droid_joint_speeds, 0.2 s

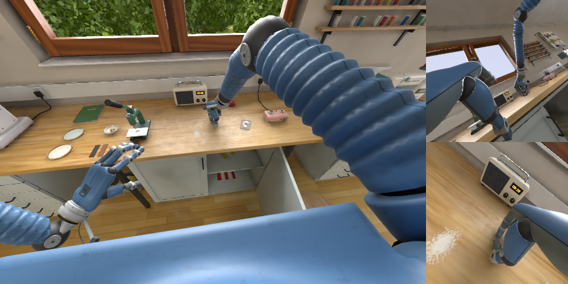R joints 106 -15 -8 64 60 -9 -51, 899 -120 825, 0 0 -100, 98 17 0, 4, tips 29 52 176, 32 93 179, 11 70 115, -18 65 102. L joints 101 52 1 123 -85 89 -27, 505 284 918, 71 -50 -50, -41 28 -87, 154, tips 27 17 196, 37 -167 198, 7 -168 200, -22 -169 194. Torso joints 302. Head -8 46. Camera 101 -7 1467, 68 -10 -73, -14 -99 0

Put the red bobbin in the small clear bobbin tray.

[0.04, 0.03, 0.06, 0.06, -0.01, 0.04, -0.05, 0.99, 0.000, 0.000, 0.000, 0.000, 0.000, 0.000, 0.000, 0.000, 0.000, 0.000, 0.000, 0.000, 0.00, 0.00, 0.00, 0.00, 0.00, 0.00, 0.00, 0.00, 0.000, 0.000, 0.000, 0.000, 0.000, 0.000, 0.000, 0.000, 0.000, 0.000, 0.000, 0.000, 0.000, 0.00, 0.00]
